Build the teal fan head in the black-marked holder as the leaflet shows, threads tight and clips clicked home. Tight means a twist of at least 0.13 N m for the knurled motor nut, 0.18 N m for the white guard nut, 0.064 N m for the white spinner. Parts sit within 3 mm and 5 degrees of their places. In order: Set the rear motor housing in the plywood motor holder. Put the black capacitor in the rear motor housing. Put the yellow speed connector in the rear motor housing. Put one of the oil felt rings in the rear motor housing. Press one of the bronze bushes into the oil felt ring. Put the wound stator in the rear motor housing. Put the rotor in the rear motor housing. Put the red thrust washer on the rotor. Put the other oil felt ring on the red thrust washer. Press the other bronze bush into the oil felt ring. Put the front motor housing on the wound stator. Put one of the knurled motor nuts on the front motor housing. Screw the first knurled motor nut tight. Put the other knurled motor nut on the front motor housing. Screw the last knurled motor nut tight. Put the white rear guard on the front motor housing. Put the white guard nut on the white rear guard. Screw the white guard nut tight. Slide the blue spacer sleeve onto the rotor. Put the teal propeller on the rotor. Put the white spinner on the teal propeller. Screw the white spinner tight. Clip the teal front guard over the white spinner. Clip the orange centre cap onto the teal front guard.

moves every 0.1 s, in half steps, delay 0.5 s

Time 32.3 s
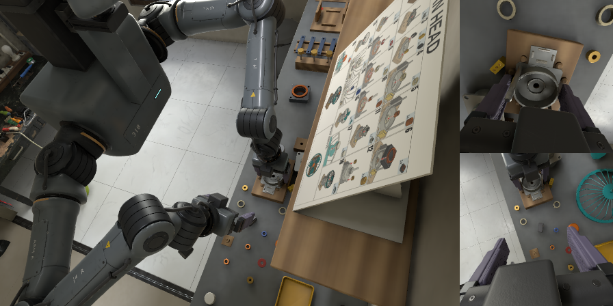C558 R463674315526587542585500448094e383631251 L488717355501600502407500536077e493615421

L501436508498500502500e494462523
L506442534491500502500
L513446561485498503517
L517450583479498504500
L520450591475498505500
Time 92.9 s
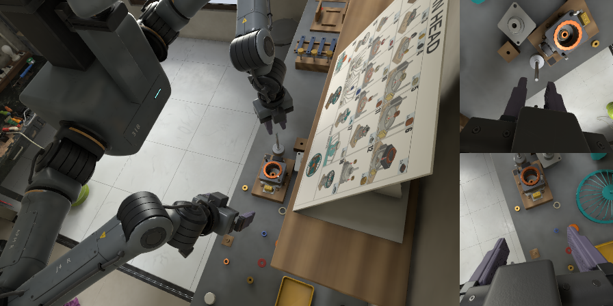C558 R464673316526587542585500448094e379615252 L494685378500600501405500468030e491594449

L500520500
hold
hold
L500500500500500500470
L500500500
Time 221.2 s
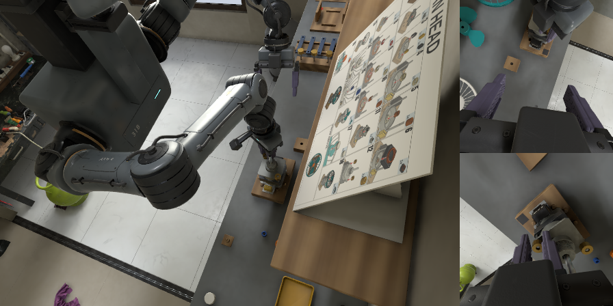C558 R486702367500600500561500421025e447607309 L498674401490587452402500520094e475611505

R491500504498392500500e493468517
R491500502500390500500e491464517
R490500500500388500500e490468512
R492498497500390500500e490470512
R491498494500390500500e488468512
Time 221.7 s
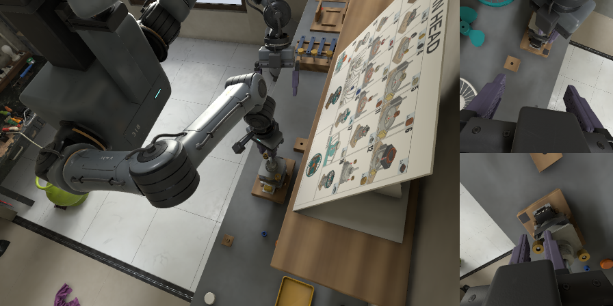C558 R485702367500600500586500449025e446604310 L498674401490587452402500520094e475611505

R493500495500388500500e488468512
R495500493500390500500e487470514
R496500491500390500500
R498500489500390500500
R499500492500414500500
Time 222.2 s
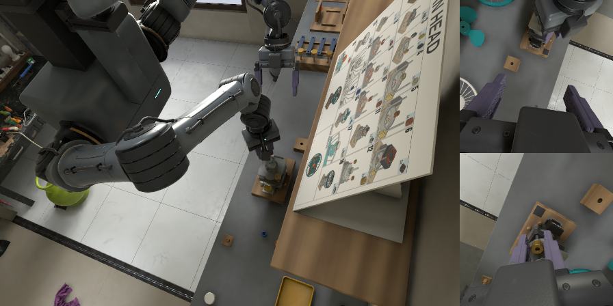C558 R483702367500600500586500550025e444595314 L498674401490587452402500520094e475611505

R501500496500460500500
hold
hold
R502500500500500498485
hold
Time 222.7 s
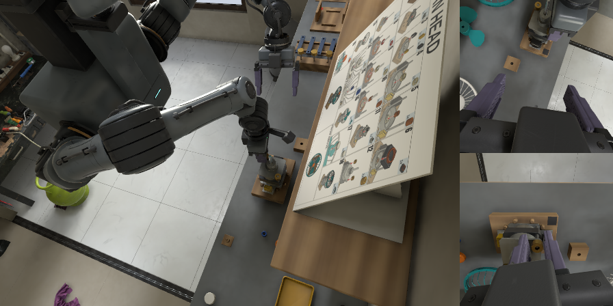C558 R482702365500600500500500600025e441588318 L498674401490587452402500520094e475611505

hold
hold
hold
hold
hold
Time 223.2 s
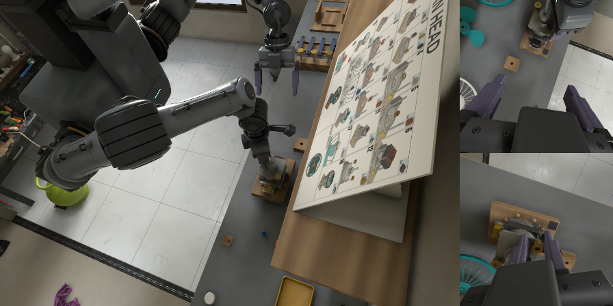C558 R482702365500600500489500599025e440588318 L498674401490587452402500520094e475611505

hold
R502498502502508500500e500498502
R501498504502548500500e503508494
R502500509500590500500
R504500509500608500500
R504500509500610500500e513530484
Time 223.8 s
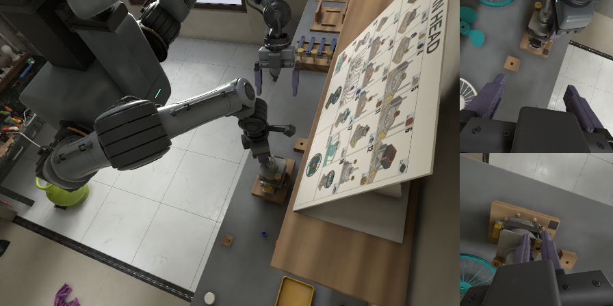C558 R482702364500600500490500599018e440588318 L498674401490587452402500520094e476611505

R506500509500610500500e512528488
R509500508502610500500e511528486
R509500506502612500500
R511500504500612500500
R512500502500610498500
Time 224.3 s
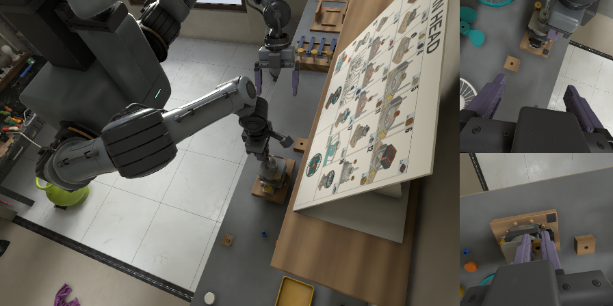C558 R482702366500600500555500583017e443593315 L498674401490587452402500520094e475611505

R510500502500610498500e508530487
R510500500502610500500e506526489
R510500500502602500515e506524491
R506500501500564498508
R504500503
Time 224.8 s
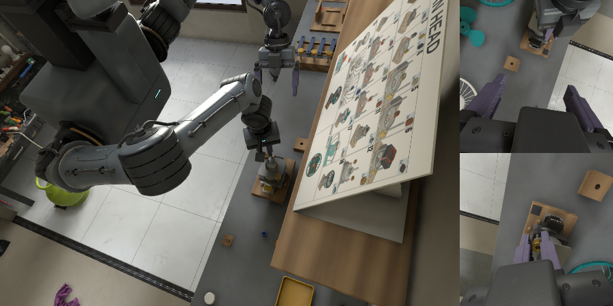C558 R484702367500600499600500491017e446602311 L497674401490587452402500520094e475611505

hold
R503502496500492500500
R498500498500452500500
R495498503500410500500
R491500506500392500500e494470513
